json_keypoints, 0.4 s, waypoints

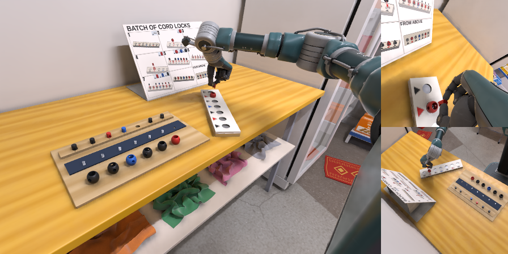R 612 -394 66, -1 0 -100, 12 -99 0, 1, tips 17 34 106, 19 56 108, 7 45 62, -10 42 56, -22 42 51. Base. Camera 138 249 367, 57 -62 -53, -71 -70 4
{"arm": {"points": [613.0, -393.4, 186.1, 610.2, -382.9, 66.1, 612.8, -404.2, 66.1], "thumb": [17.0, 34.4, 105.9], "index": [18.5, 56.4, 107.8], "middle": [6.7, 45.3, 62.4], "ring": [-10.0, 42.2, 56.2], "little": [-21.8, 41.7, 50.6]}, "base": [0.0, 0.0, 0.000]}

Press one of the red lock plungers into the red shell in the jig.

{"arm": {"points": [615.8, -389.4, 175.3, 612.2, -381.5, 55.2, 609.0, -401.3, 55.7], "thumb": [17.4, 39.7, 103.8], "index": [19.5, 50.6, 104.9], "middle": [6.7, 44.5, 63.0], "ring": [-10.5, 41.7, 56.8], "little": [-21.1, 41.0, 51.2]}, "base": [0.1, 0.0, 0.000]}
